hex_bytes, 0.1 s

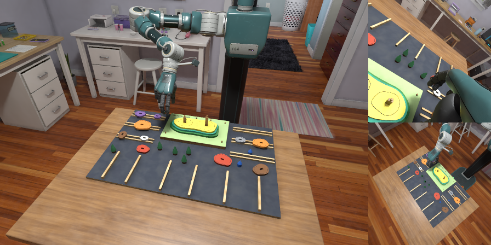R -61 533 823, 0 100 1, -29 1 -96, 74, tips 15 2 125, 23 93 126, 6 91 125, -10 40 65, -21 39 59. Camera 667, 0 60 80, 100 0 0

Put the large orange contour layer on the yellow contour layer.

70083A8007FC7F182D338800800800800800800800800800800800800800800800
